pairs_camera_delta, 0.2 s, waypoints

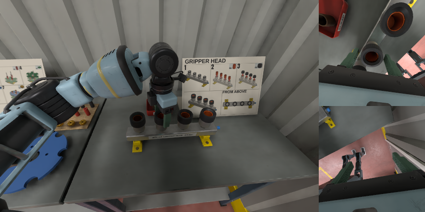R 419 56 154, 0 75 66, 99 8 -9, 110. L 9 39 425, 0 75 66, 39 60 -69, 71. Base. Head 7 41. Camera 454, 0 -75 -66

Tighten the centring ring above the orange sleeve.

L: position x=+0 y=+1 z=+0 rotation rx=+0.0 ry=-10.3 rz=-9.1 | base forward=+0 left=+0 turn_left=+0.0 | head pan=-0.1 tilt=+0.1
